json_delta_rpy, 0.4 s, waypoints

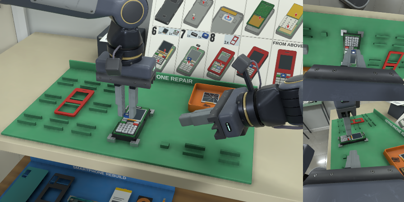R 494 107 60, -21 86 -45, 97 24 0, 0. L 447 227 53, 0 0 -100, -41 91 0, 13. Camera -16 -212 468, 66 53 -52, 64 -77 2

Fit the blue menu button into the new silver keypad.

{"right": {"position": {"x": -0.1, "y": 0.0, "z": 0.1}, "grip": 0.01}, "left": {"position": {"x": 0.7, "y": -7.2, "z": -8.0}, "rotation": {"roll": 0.3, "pitch": 0.3, "yaw": 0.0}, "grip": 0.09}}
